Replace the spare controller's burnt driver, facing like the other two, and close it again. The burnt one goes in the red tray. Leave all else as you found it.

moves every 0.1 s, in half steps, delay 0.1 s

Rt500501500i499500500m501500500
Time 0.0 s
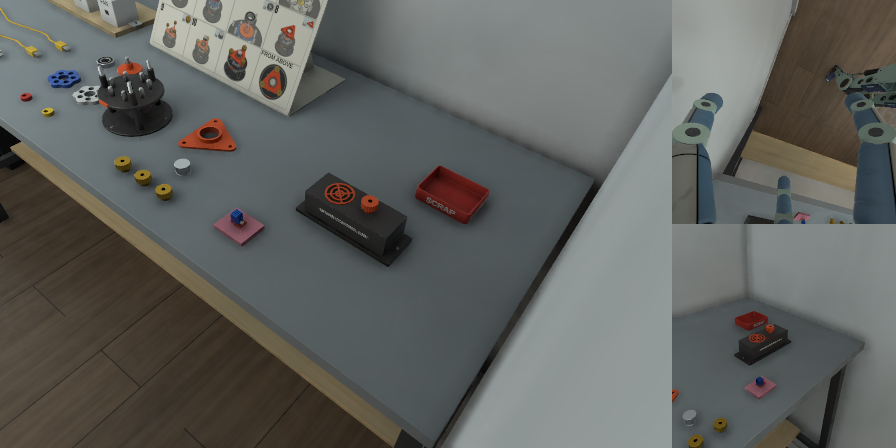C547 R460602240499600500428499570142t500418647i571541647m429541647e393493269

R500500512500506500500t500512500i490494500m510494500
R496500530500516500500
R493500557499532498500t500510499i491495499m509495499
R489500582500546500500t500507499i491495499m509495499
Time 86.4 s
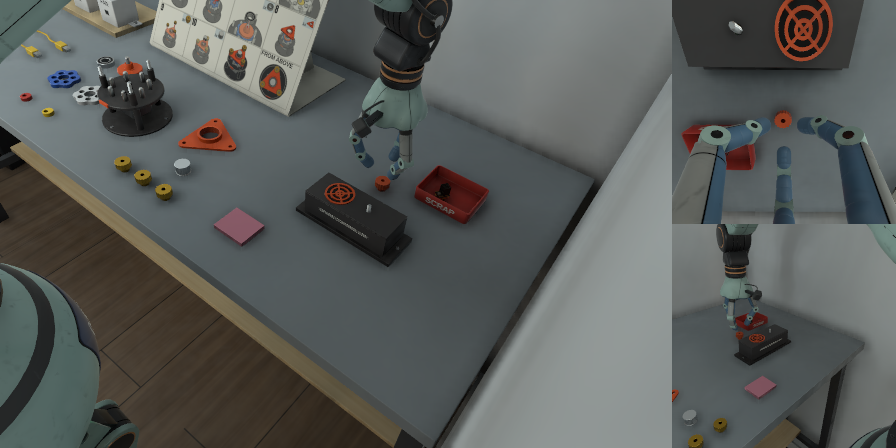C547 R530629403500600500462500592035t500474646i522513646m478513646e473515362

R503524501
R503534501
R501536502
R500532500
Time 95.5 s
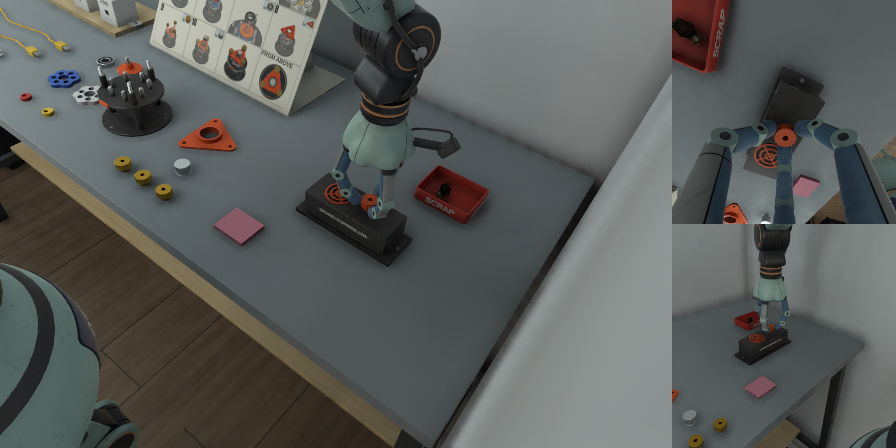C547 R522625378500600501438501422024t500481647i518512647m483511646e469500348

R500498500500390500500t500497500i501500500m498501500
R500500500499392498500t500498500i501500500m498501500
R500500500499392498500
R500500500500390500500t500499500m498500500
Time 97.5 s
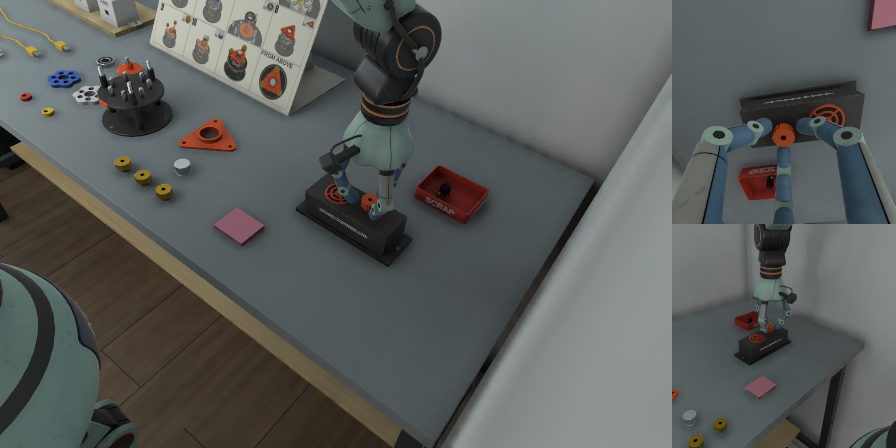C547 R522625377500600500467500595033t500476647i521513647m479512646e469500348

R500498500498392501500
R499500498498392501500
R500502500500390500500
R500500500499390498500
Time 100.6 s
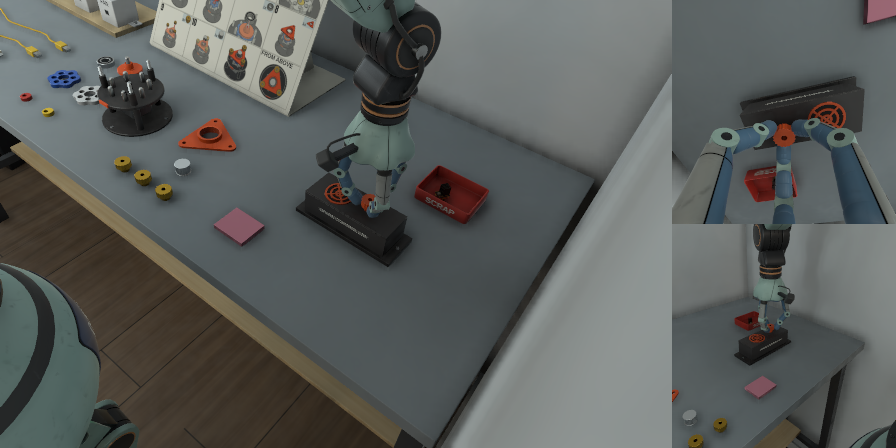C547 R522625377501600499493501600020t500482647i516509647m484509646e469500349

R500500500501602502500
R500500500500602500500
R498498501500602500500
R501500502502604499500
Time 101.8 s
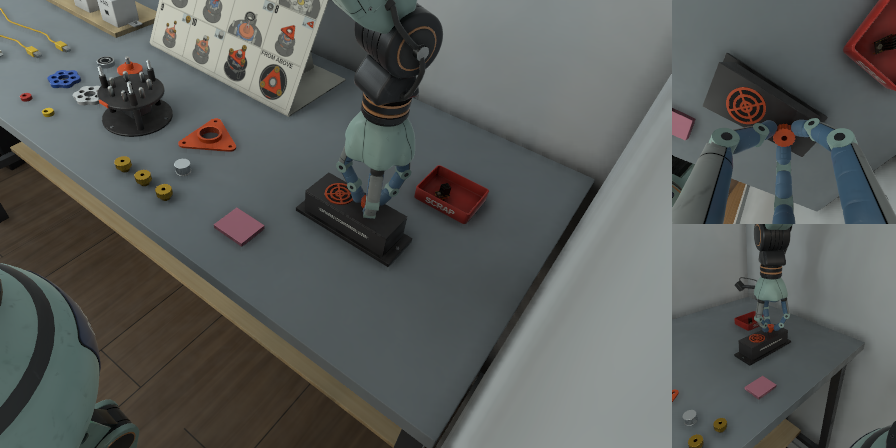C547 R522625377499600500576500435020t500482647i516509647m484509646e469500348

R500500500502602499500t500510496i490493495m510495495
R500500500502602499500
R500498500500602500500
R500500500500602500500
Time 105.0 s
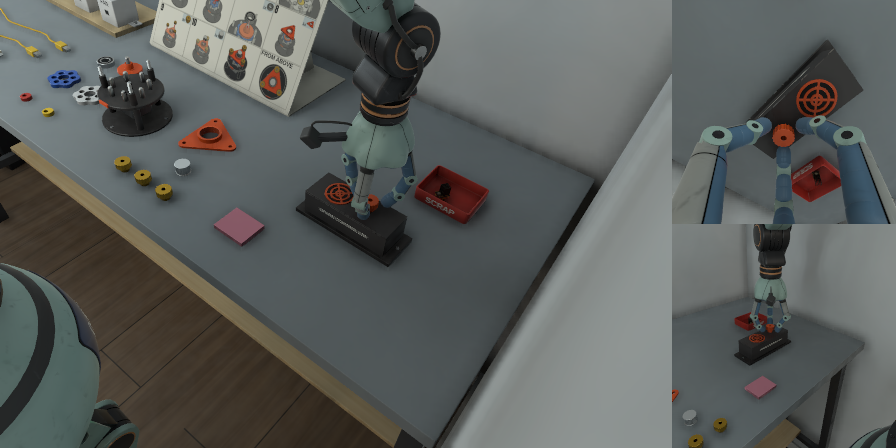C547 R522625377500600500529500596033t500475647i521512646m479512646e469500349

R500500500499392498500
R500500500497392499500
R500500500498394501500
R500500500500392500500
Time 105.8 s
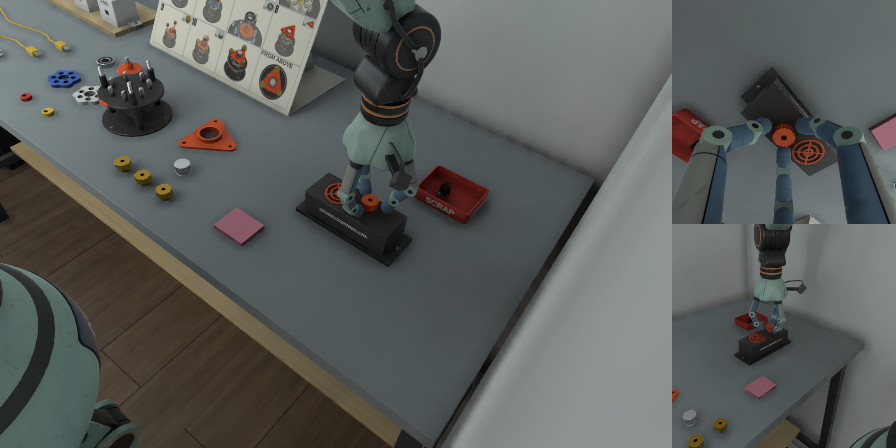C547 R522625377500600500402500521033t500475647i522512646m479512646e469500349

R500500500500438500500
hold
hold
hold
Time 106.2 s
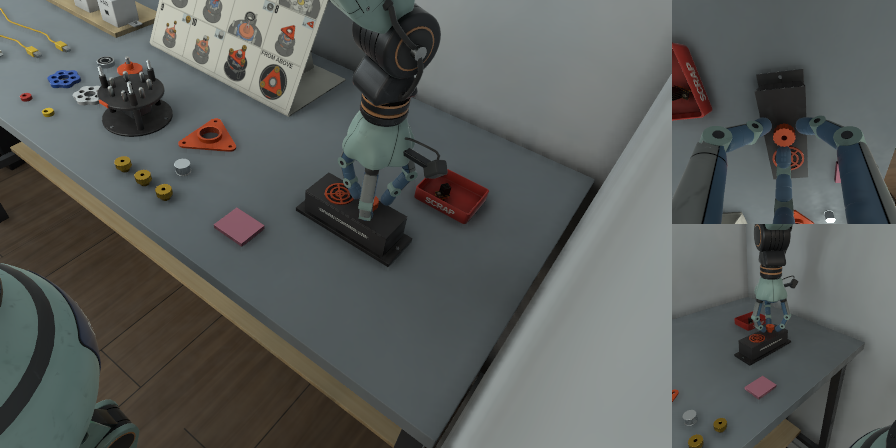C547 R522625377500600500404500473033t500475647i522512646m479512646e469500348

R500500500500500500500t500505500i496498501m504498501
hold
Rt500506500i496498500m504498500
Rt500505500i494497500m506497500
Rt500503500
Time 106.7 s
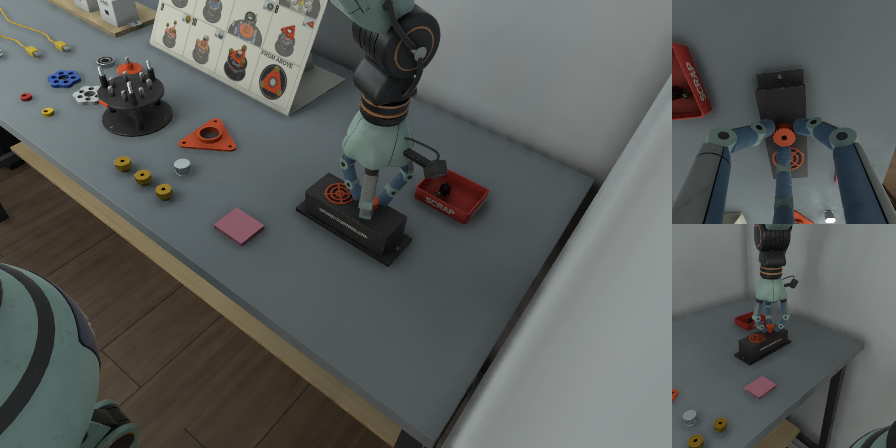C547 R522625377500600500404501473025t500480647i518510647m482510647e469500348

Ri498499499m501499499
Rt500505498i494497497m505497497
Rt500508496i490494494m509495494
Rt500510495i488493493m512493494
hold
R500498500500526500500
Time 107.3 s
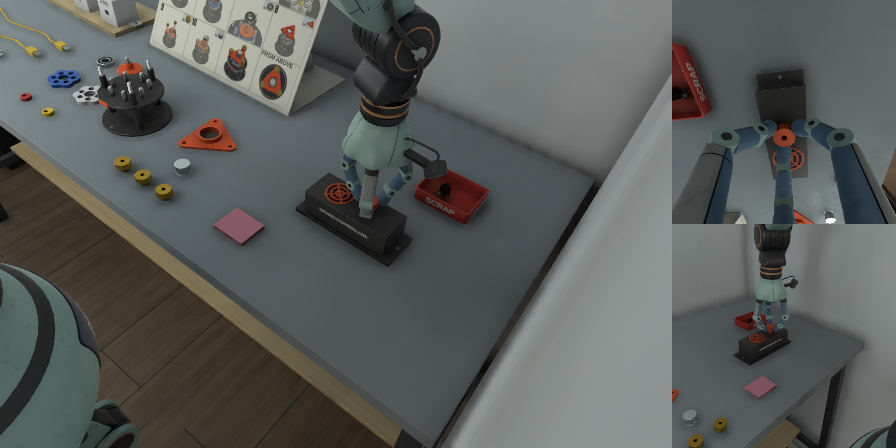C547 R522625377500600500404501473020t500482647i516509647m484509646e469500348

R500498500500570500500
R500500500500598500500
R500500500501608502500
R500498500501610502500
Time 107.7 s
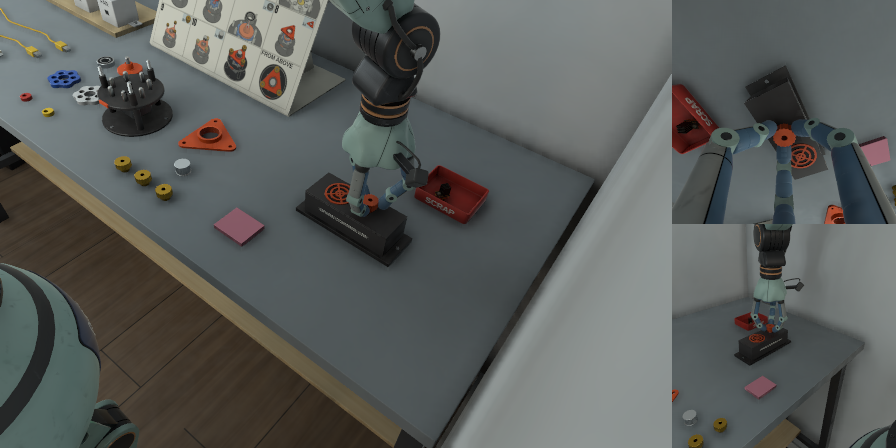C547 R522625377501600500401501517020t500482647i516509646m485509646e469500349

R500498500500610500500
R500500500500610500500
R500500500500608500500
R500498500500608500500
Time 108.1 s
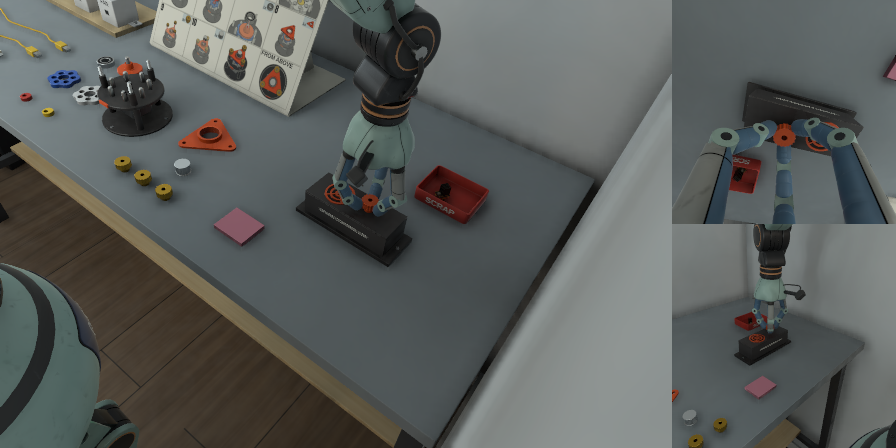C547 R522625377500600500447500585020t500482647i517509646m485509646e469500349

R498498501500608500500
R498500501502612499500
R500500500503610501500
R500498500501610502500
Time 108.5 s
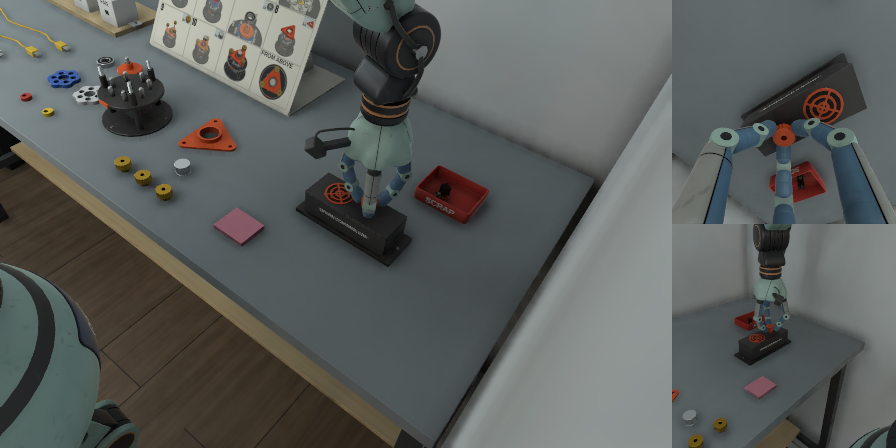C547 R522626377501600499527501596020t500482647i516509646m484509646e469500349

R500498500500608500500
R498500501500608500500
R498498501502610499500
R500498500502610499500
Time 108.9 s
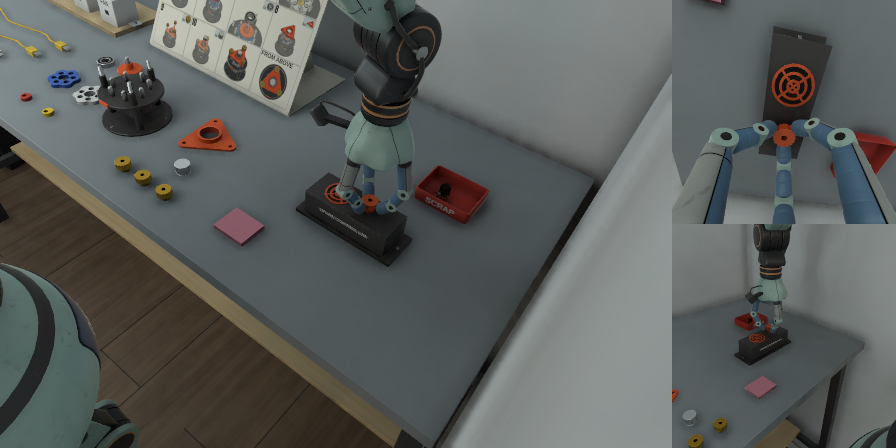C547 R522626377500600499589501545020t500482646i516509646m484509647e469500349

R501500502501610502500
R501500502501610502500
R500498500502610499500
R500498500502610499500
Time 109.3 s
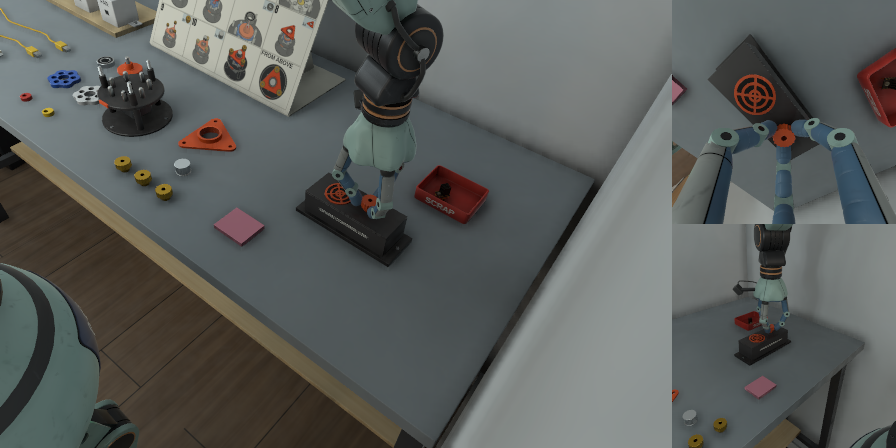C547 R522626377499600500593501464020t500482646i516509646m484509647e469500349

R501500502500610500500
R501498502500610500500
R500498500500610500500
R500500500500610500500
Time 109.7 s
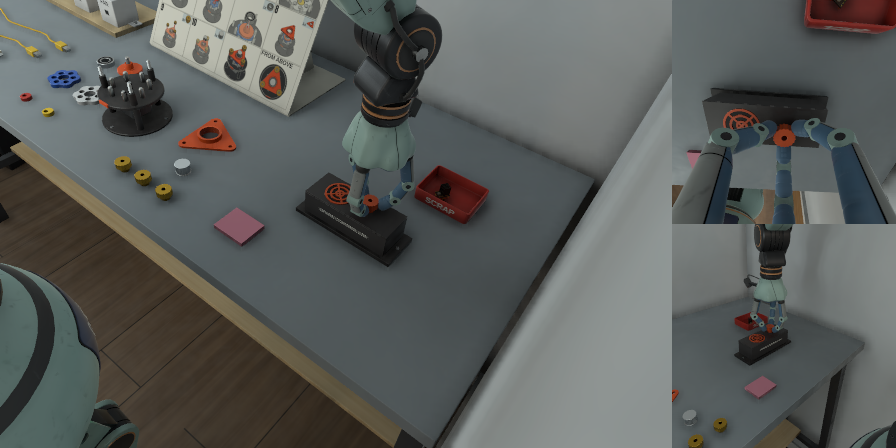C547 R522626377500600500535500406020t500482646i516509646m484509647e469500349

R500500500500610500500
R500498500502610499500
R500498500500608500500
R500498500500584500500
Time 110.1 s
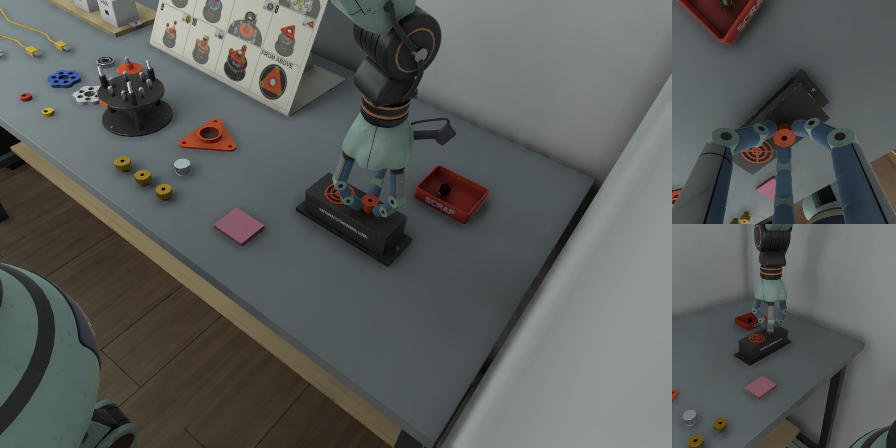C547 R522626377500600501454501411020t500482646i516509646m484509647e469500348

R500498500500540500500
hold
R500500500500502500500
hold
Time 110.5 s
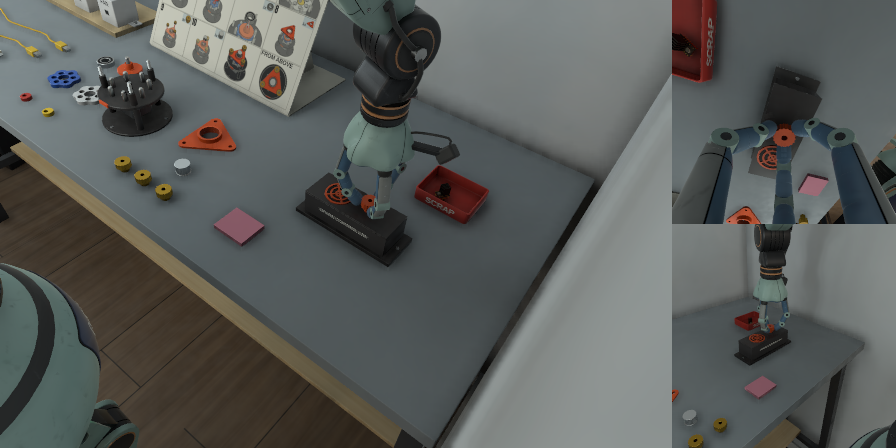C547 R522626377500600500424500435020t500482646i516509646m484509647e469500348

R500498500
R500498500500496500500t500505498i494497497m505496497
R500498500500492500500t500501500i499500500m501500500
R500498500500468500500t500498500i502501500m498501500
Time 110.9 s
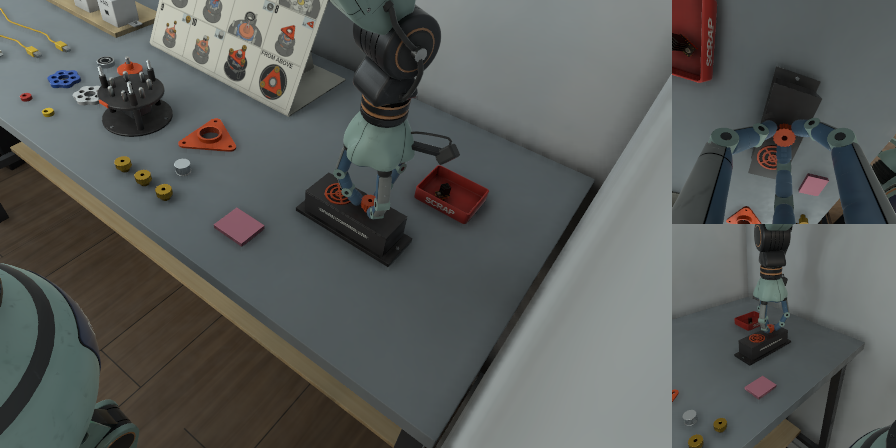C547 R522626377500600500424500435021t500482646i517509646m484509647e469500348

R500500500500428500500t500496500i503502500m497502500
R500500500500402500500t500495499i505502499m495503499
R500500500499392498500t500496500m496503500
R500500500499392498500i502501500
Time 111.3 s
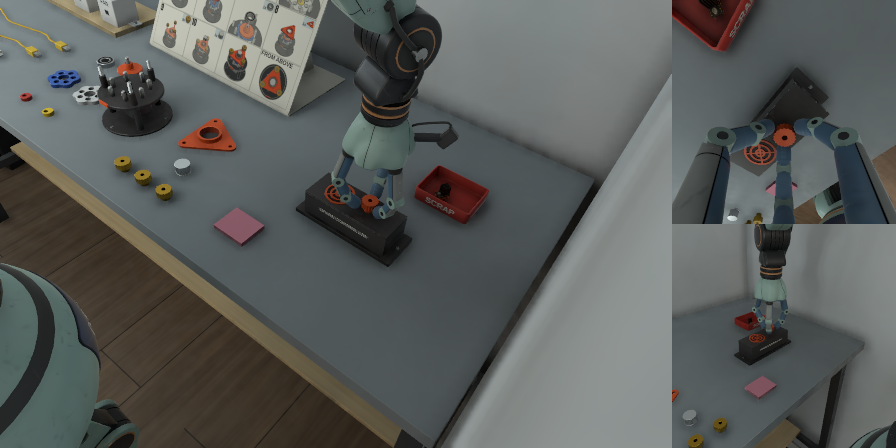C547 R522625377500600501463500407028t500478647i520511646m481511647e469500348

R500500500500390500500
R500500500500390500500
R500500500500392500500
R500500500500392500500
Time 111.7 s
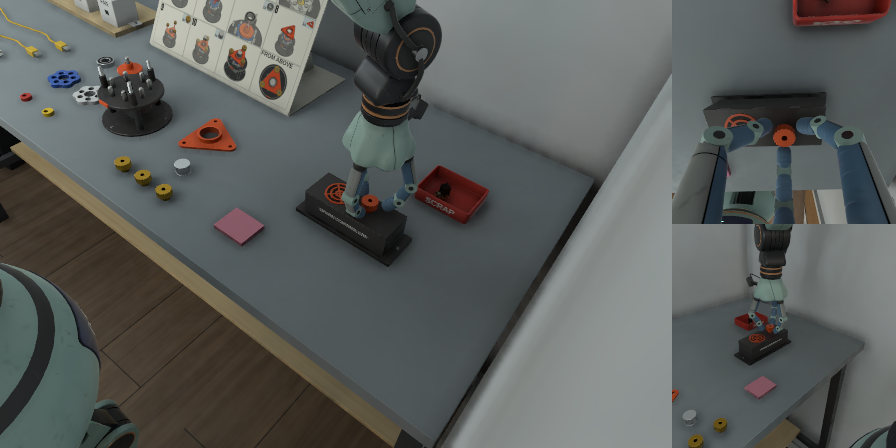C547 R522625377500600500544500410033t500476647i522512646m479513647e469500348

R500500500500392500500
R500500500499392498500
R500500500499392498500
R500500500498392501500
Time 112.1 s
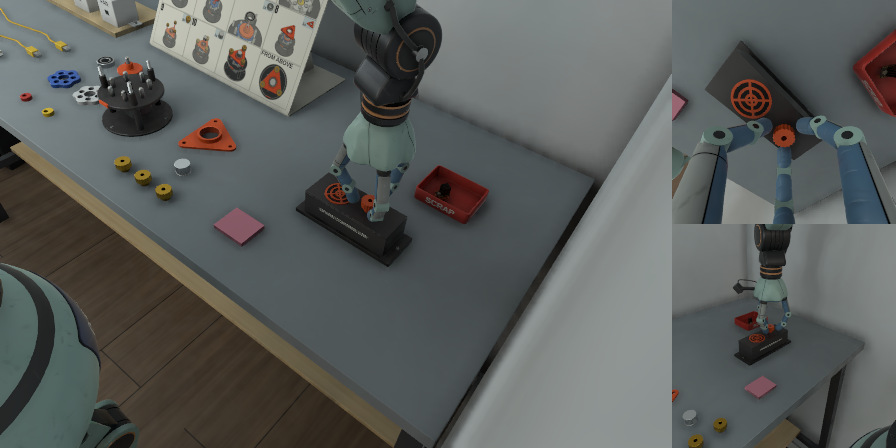C547 R522625377500600500596500472033t500476647i522512646m478513647e469500349

R500500500498392501500
R500500500500392500500
R500500500500392500500
R500500500500392500500
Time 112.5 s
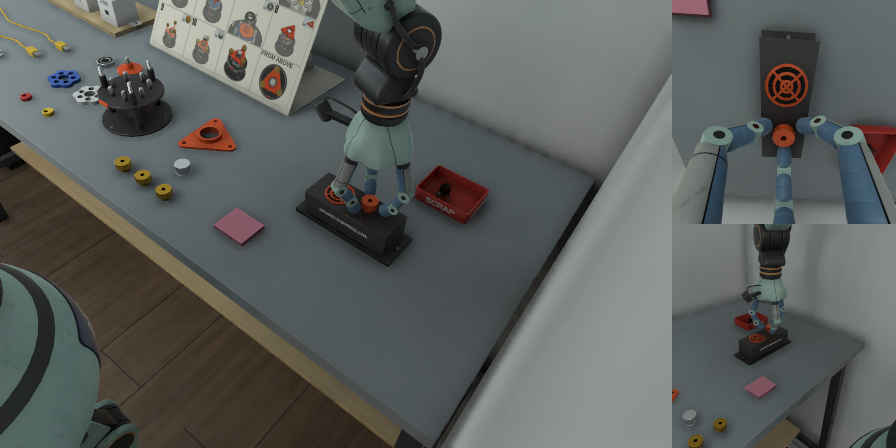C547 R522625377500600500585500552033t500476647i522512646m478513647e469500349

R500500500500392500500
R500500500499392498500
R500500500499392498500
R500500500500392500500
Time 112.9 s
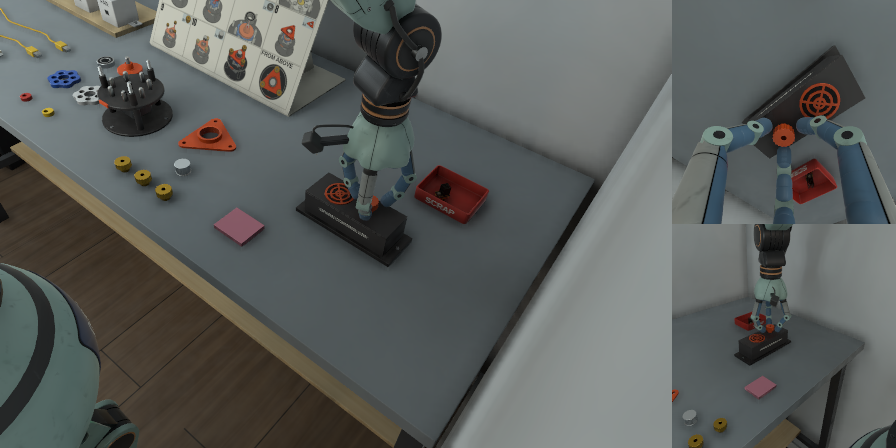C547 R522626377500600500519500598033t500476647i522512646m478513647e469500349

R500500500500392500500
R500500500499390498500
R500500500499392498500
R500500500498392501500
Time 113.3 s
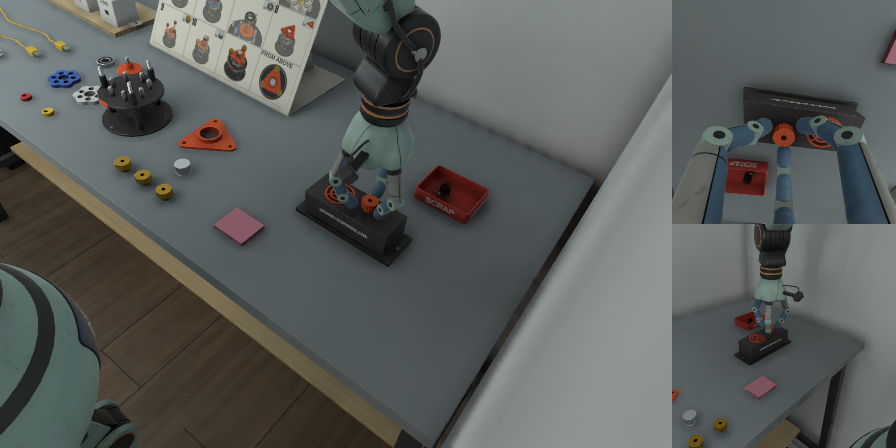C547 R522626377500600500441500580033t500476647i522512646m478513647e469500348

R500500500498392501500
R500500500500392500500
R500500500501392497500
R500500500499414498500
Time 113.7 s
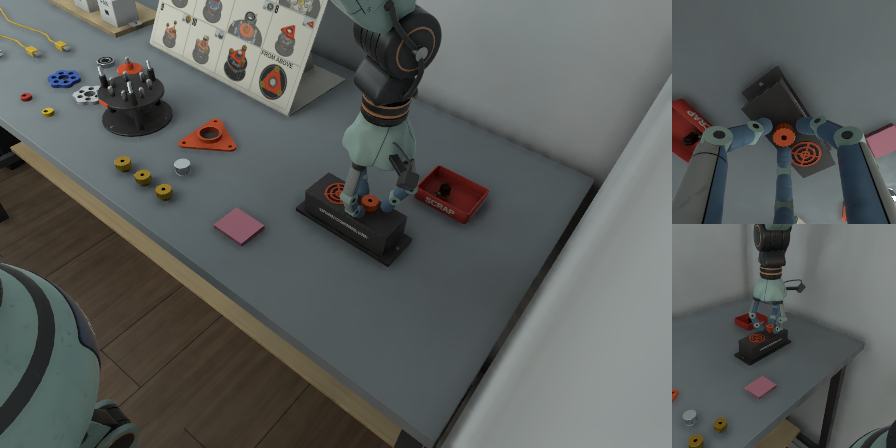C547 R522626377500600500401500511033t500476647i522512646m478513647e469500349

R500500500500460500500
hold
R500500500500500500500
hold
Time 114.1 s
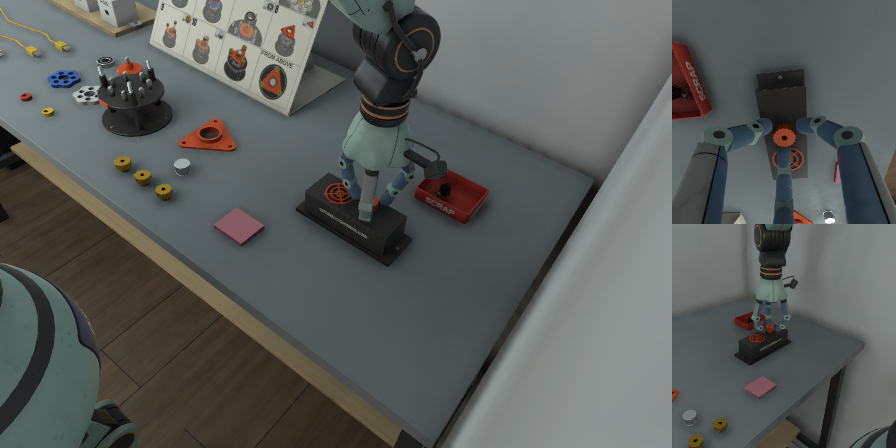C547 R522626377500600500404500472033t500476647i522512646m478513647e469500348

hold
Rt500505500i496498500m504497500
hold
Rt500505500i496498500m505497500
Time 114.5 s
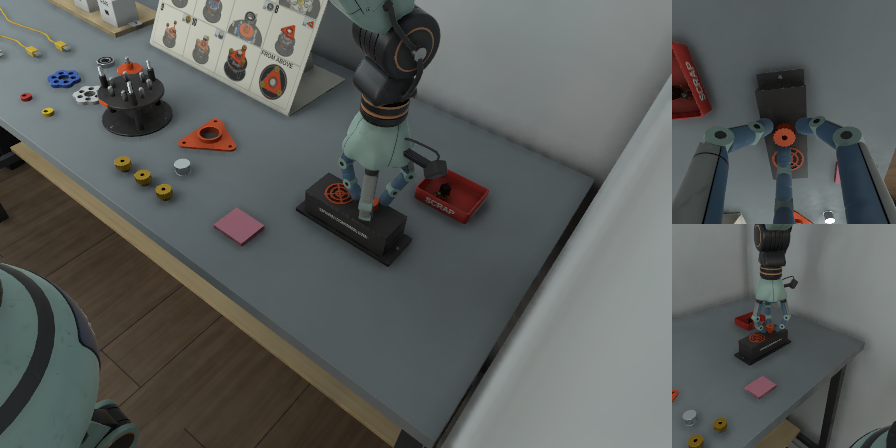C547 R522626377500600500404500472029t500478647i520512646m480511647e469500349

Rt500505500i496498500m505497500
Rt500501500i496498500m505497500
Rt500502499i499499499m502499499
Rt500505497i495497497m506497496
Rt500509496i491495495m510495494
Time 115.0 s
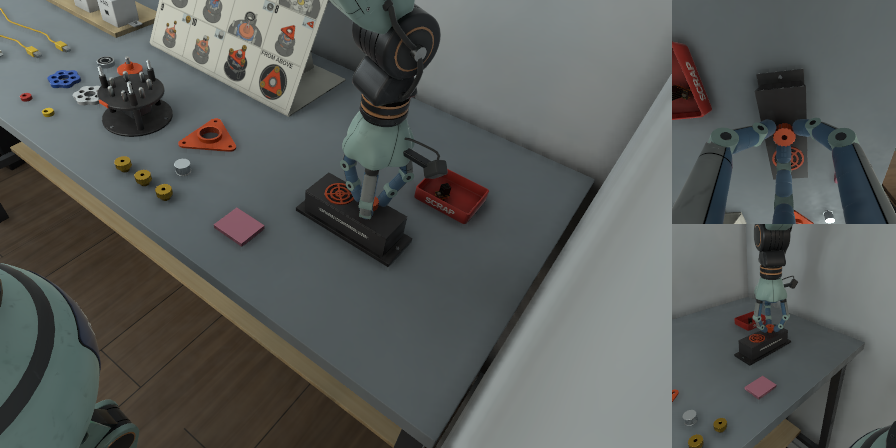C547 R522625377500600500404500472023t500481647i518510647m484509647e469500349

Rt500510496i489494495m511494494
hold
R500498500500524500500
R500498500500564500500
R499498498500592500500
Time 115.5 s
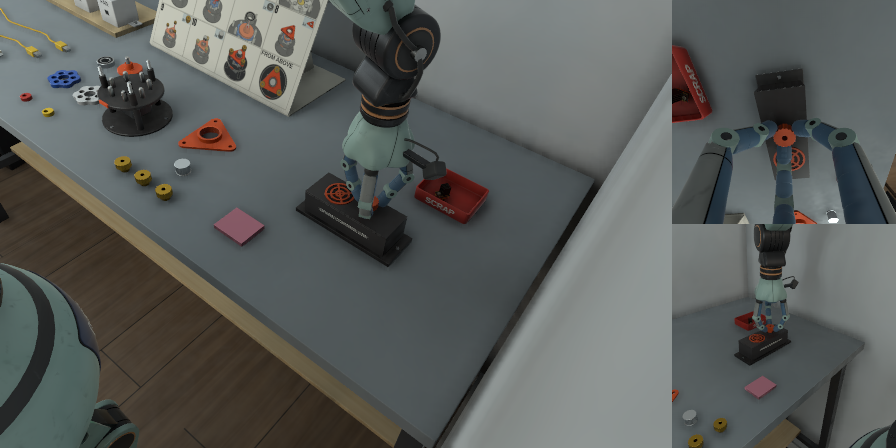C547 R522626377500600500402500479020t500482646i517510646m485509646e469500349

R499498498500602500500
R500500500501604502500
R500500500501602502500
R500498500500602500500
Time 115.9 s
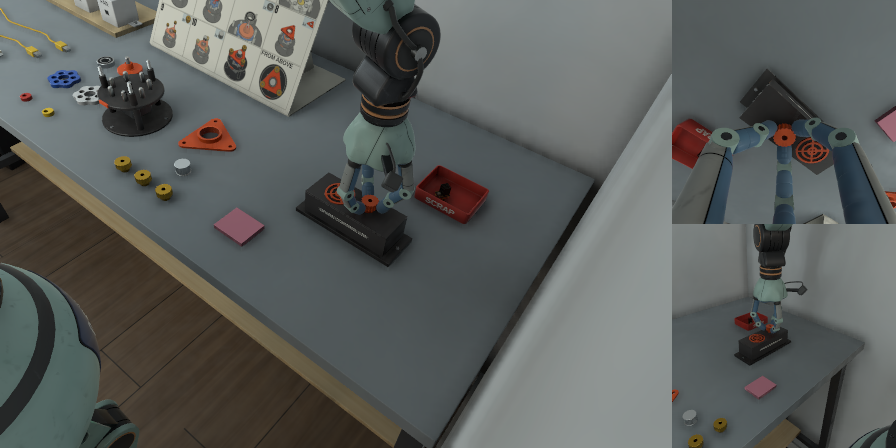C547 R522626377500600500414500550020t500482647i517509646m485509646e469500349

R498498501500604500500
R498498501500604500500m510492495
R498500501500602500500
R498500501502602499500
